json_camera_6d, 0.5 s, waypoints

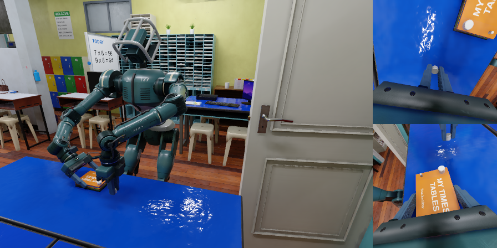R -425 245 837, 73 68 3, -26 32 -91, 90. L -280 255 720, -2 94 34, 26 -32 91, 16. Base. Camera 540, 1 -94 -33
{"right": {"position": [-0.425, 0.245, 0.837], "rotation": [0.630, -0.659, -0.411, -0.259, 0.321, -0.911], "gripper": 0.090}, "left": {"position": [-0.280, 0.255, 0.720], "rotation": [-0.966, -0.102, 0.236, 0.256, -0.320, 0.912], "gripper": 0.016}, "base": [0.000, 0.000, 0.000]}

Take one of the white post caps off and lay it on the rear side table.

{"right": {"position": [-0.425, 0.245, 0.837], "rotation": [0.629, -0.660, -0.410, -0.258, 0.320, -0.912], "gripper": 0.080}, "left": {"position": [-0.257, 0.293, 0.701], "rotation": [-0.967, -0.095, 0.237, 0.255, -0.320, 0.913], "gripper": 0.000}, "base": [0.000, 0.000, 0.000]}
